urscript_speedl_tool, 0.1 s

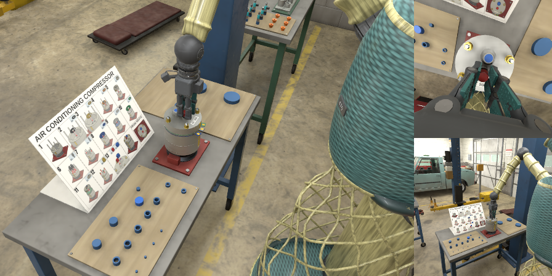R -16 790 951, -1 100 -1, 39 1 92, 18. Camera 991, 5 69 72, 100 -7 0

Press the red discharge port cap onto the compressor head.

speedl(in_tool([-0.003, 0.001, 0.030, 0.00, 0.00, 0.00]), a=5)
rq_move(255)
